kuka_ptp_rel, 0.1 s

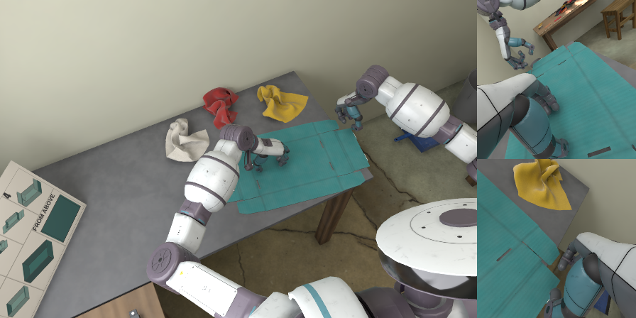R joints 82 41 -52 86 56 -87 24, 782 -273 778, -42 -6 -91, 90 13 -43, 24, tips 24 27 133, 25 89 135, 8 55 93. L joints 78 36 -55 92 83 -69 -45, 721 72 763, 1 -1 -100, -8 100 -1, 62, tips 21 -17 153, 30 -99 155, 6 -100 154. Torso joints 403. Base. Camera 47 354 2007, 51 -12 -85, -29 -96 -4

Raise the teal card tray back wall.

R: GRIP(23.8)
L: PTP_REL {A1 -0.01, A2 -0.01, A3 -0.02, A4 0.12, A5 -0.06, A6 0.01, A7 0.13}
L: GRIP(62.1)
L: SET_thumb({thumb_x 1.0, thumb_y 0.5, thumb_z 1.1})
